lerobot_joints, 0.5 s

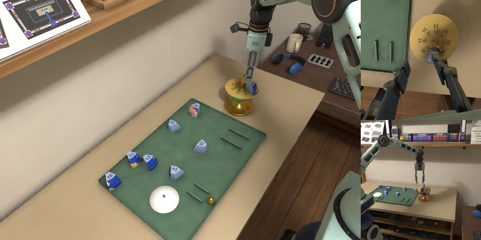R joints 27 44 -16 74 12 64 -67, 509 -357 215, -1 0 -100, 39 -92 0, 50. Torso joints 431. Base. Camera 198 425 791, 45 -53 -72, -78 -63 -3
{"j1.pos": 26.8, "j2.pos": 44.3, "j3.pos": -16.3, "j4.pos": 73.9, "j5.pos": 12.3, "j6.pos": 63.9, "j7.pos": -67.1, "grip.pos": 37, "t1.pos": 430.6, "forward.pos": 0.0, "left.pos": 0.0, "turn_left.pos": 0.0}

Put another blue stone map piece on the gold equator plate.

{"j1.pos": 10.6, "j2.pos": 40.5, "j3.pos": -18.1, "j4.pos": 79.7, "j5.pos": 12.9, "j6.pos": 62.0, "j7.pos": -40.0, "grip.pos": 37, "t1.pos": 430.6, "forward.pos": 0.2, "left.pos": 0.0, "turn_left.pos": 0.0}
